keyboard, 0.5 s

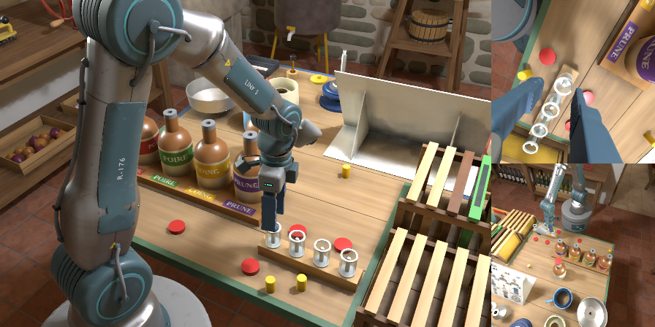R 40 707 738, 0 100 0, 31 0 95, 48. Base. Camera 829, -3 61 79, 100 4 0

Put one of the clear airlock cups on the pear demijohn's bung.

> a2 f42
